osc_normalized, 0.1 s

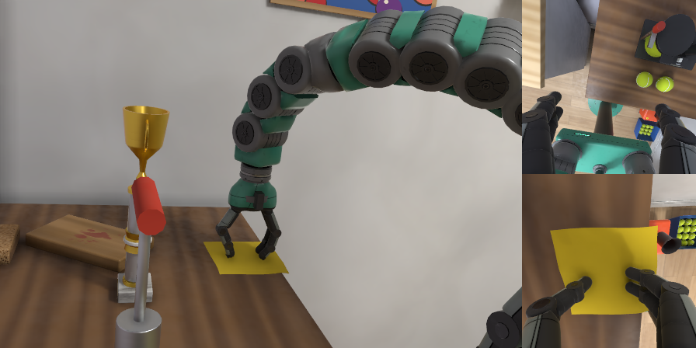R 444 -688 17, -1 1 -100, -100 1 1, 46, tips 0 -33 145, 12 31 146, -12 31 147. L 530 58 289, 0 0 -100, 14 -99 0, 126, tips 0 75 145, 12 -74 147, -12 -74 147. Camera 742 144 426, -33 -90 -27, -94 31 13

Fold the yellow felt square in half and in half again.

[-0.025, -0.013, 0.032, 0.000, 0.000, 0.000, 0.25, 0.000, 0.000, 0.000, 0.000, 0.000, 0.000, 0.000, 0.000, 0.000, 0.000, 0.000, 0.000, 0.000, 0.000, 0.000, -1.00, 0.000, 0.000, 0.000, 0.000, 0.000, 0.000, 0.000, 0.000, 0.000]
